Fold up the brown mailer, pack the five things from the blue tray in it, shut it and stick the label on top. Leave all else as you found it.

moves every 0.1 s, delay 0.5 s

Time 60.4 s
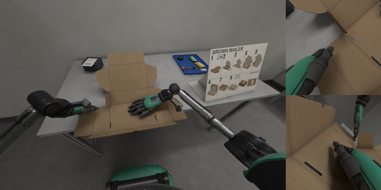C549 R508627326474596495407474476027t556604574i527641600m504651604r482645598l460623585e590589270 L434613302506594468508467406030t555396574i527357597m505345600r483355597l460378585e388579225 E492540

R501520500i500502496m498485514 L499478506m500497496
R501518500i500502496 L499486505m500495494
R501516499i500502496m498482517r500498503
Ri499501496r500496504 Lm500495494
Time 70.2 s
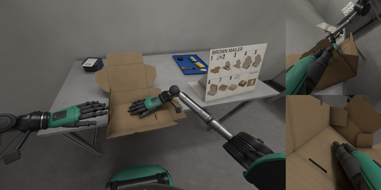C548 R507630326469595495408469476030t556604574i527643597m504654601r482645597l460623585e589590270 L445602296538591517417542462030t555396574i527356597m505347601r483355598l460378585e395583201 E492540

L488465505493503516500
L506479509494502514500m500500499
L518496510495501511500m500499499
Rm498472522 L523505510496501509500
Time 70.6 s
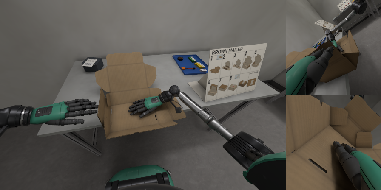C548 R507630326469595495408469476030t556604574i527644597m504654601r482645598l460623585e589590270 L433594295529595513413532462030t555396574i527356597m505346602r483355598l460378585e391578202 E492540

L523506510497500508500e489472524
L524506510497500507500e499497530
L527506511497500508500e509525537
L530506512497500509500e518536543
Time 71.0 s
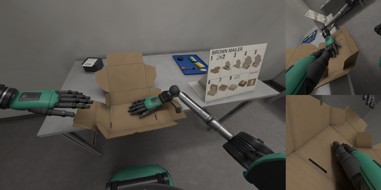C548 R507630326469595495408469476030t556604574i527643597m504653602r482644598l460623585e589590270 L429583295512599504408513464030t555396574i527356597m505347603r483355598l460378585e380564211 E492540

Rm497472522 L531508512496500509500e522533546
L537514515495500512500e529528553
Rr500499501 L541524516495500514500
L532536513497500511500
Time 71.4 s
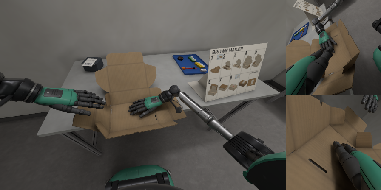C548 R507630326469595495408469476030t556604574i527643597m504654602r482645598l460623585e589590270 L440586298497600498407496464030t555396574i527356597m505346602r483355598l460378585e376554222 E492540

Rm497473522 L516547507498500506500
L504548503
L500542502
L499531502501501499500
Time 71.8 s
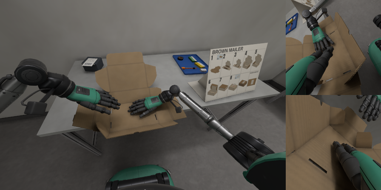C548 R507630326469595495408469476030t556604574i527643597m504654602r482645598l460623585e589590270 L454590303480598491409478465030t555396574i527356597m505346602r483355598l460378585e385568243 E492540

R502514499m498472522 L499521502
R502501499500499489500r500498502 L499516501
R503488498 L499518500m499501501
R517482499498501490500r500501500 L500516500
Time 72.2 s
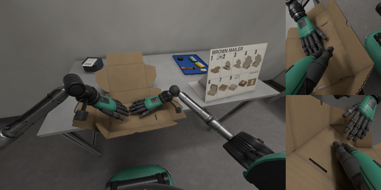C548 R507630326470595495408469476030t556604574i527644596m504654601r482645597l460623585e589590270 L460608305472595488411469465030t555396574i527356597m505346602r483355598l460378585e393575250 E492540

R534481500496503492500i501497503m501480513 Lm498504505
R548486502495505493500i500505495m501490507r500501499 Li500500499m498507509
R554491501494506494500i500507493m501499501 Lm497508511
R556492500493507495500m501505497 Li500501501m497509512
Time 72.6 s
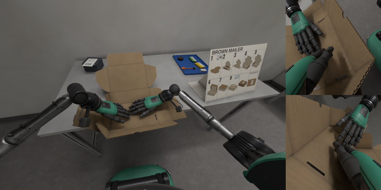C548 R508627326472596494407472475025t556604574i526639602m502649607r482643599l460623585e589589271 L460615306475596491410474465031t555396574i527356597m506344599r483355598l460378585e393577246 E492540

R554492500493507495500i500503496m502518486r500499500 Lm497511513r500501502
R551490503493508494500m501518485r500499500 Lm498512513
R546489508492510492500m501517486r500503496 Lm498512514
R533487512492511489500 Li500501501m498511512
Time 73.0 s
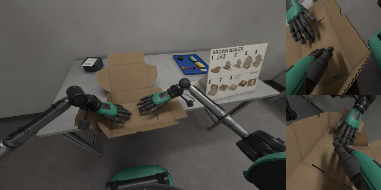C549 R520620325479597491404478481014t556604574i526636604m502629622r482645598l460623585e597584269 L460617306478597492409476465033t555396574i527355596m506341594r482354596l460378585e392577244 E492540

R519486515493511487500m500504496 Lm498513515
R510486517494511486500m500502497 Lm498514516
R506487518494511485500 Lm498515516r501500500
R505487518494511485500m500502498 Lm498516517r501501500
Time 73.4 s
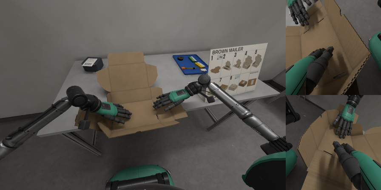C549 R545616326486598483401485495026t556604574i526643597m504647608r483639604l460623585e608577264 L460617306478597492409477465032t555396574i527356596m504342595r482355597l460378585e392578244 E492540

R505486519495511485500m500501498 Lm498515515r501500499
R504486519495511486500m500502498 Lm498515515r501501500
R504486518494511486500 Lm498517517r501499498
R504486517494511486500m500500499 Lm498518518r501499497
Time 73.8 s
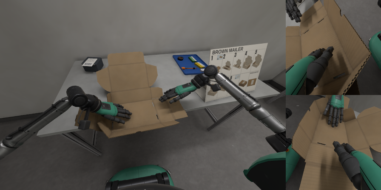C549 R554610331500597475401504513029t556604574i526643597m504652604r483641602l460623585e610571267 L461617306478597493409477465032t555396574i527357597m504342596r482355598l460378585e392578244 E492540

R505486517495510486500 Lm498518519r501499497
R505488515496509487500 Lm498519519r501498496
R503490513496508489500 Lr501497494
R502494508 Lr501496493
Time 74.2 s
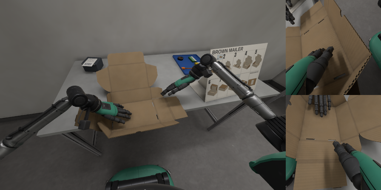C549 R556604339516592465407526527030t556604574i526643597m504654602r483642602l460623585e606568276 L461616306478597493409477465031t555396574i527357597m504343597r482357600l460378585e392578244 E492540

R500498503499501498500m500500501 Lm499520519r500496492
R500500501 Lr499495492
Lm499521520r499499498
R500502502 Lr500502503
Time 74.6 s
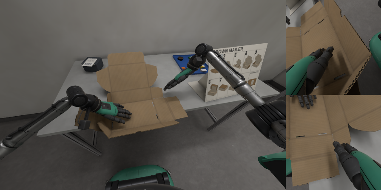C549 R559598344527585455419545538029t556604574i526643597m504653601r483642602l460623585e600565285 L461616306478597493409477465031t555396574i527357597m504344598r482357600l460378585e392578244 E492540

R503509508499499501500 Lm499522521r500503505
R503517513498499502500 Lm499523521r500503504
R490520509497500503500 Lm499524522
R476516500
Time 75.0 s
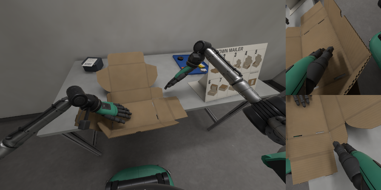C549 R559596346529583453422549539030t556604574i526643597m504654602r483642602l460623585e598563288 L461616306479597493409477465031t555396574i527357597m504344598r483353594l460378585e392578244 E492540

R473503489499500501500 Lm499524521
R479489479500500501500 Lm499524521
R485479472500500505500e519499487 Lm499524521
R488478469499500510500m507502498e526493483 Lm499523519
